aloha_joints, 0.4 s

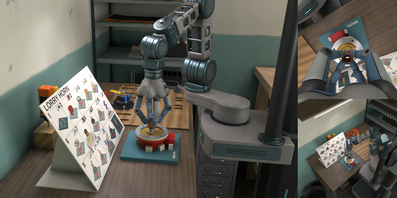R joints 37 -94 2 121 0 58 36, 358 156 119, 0 0 -100, 94 35 0, 29, tips 0 -23 157, 24 0 157, 0 24 157, -23 0 157. Torso joints 581. Base. Camera 260 1147 582, 11 -93 -36, -99 -12 2
[0.639, -1.634, 0.028, 2.108, -0.001, 1.009, 0.636, 0.18, 0.000, -0.023, 0.157, 0.024, 0.000, 0.157, 0.000, 0.024, 0.157, -0.023, 0.000, 0.157, 0.581, 0.000, 0.000, 0.000]

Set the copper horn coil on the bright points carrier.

[0.642, -1.634, 0.029, 2.114, -0.004, 0.999, 0.633, 0.08, 0.000, -0.017, 0.154, 0.014, 0.000, 0.153, 0.000, 0.014, 0.153, -0.013, 0.000, 0.152, 0.581, 0.000, 0.000, 0.000]
